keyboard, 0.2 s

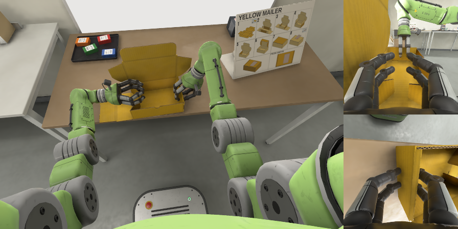R 48 651 473, -36 93 -7, -92 -37 -16, 10, tips 18 -5 144, 18 20 145, -18 20 145, -18 -6 144. L -137 593 459, 99 2 17, 17 2 -99, 26, tips 19 21 147, 18 -21 147, -18 -21 147, -18 21 147. Base. Camera 1427, 0 87 50, 100 0 0

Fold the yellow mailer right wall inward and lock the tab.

R> f4 x10 thumb 0 10 -8 index 0 -13 -9 middle 0 -13 -10 ring 0 13 -13 L> ring 0 0 -1
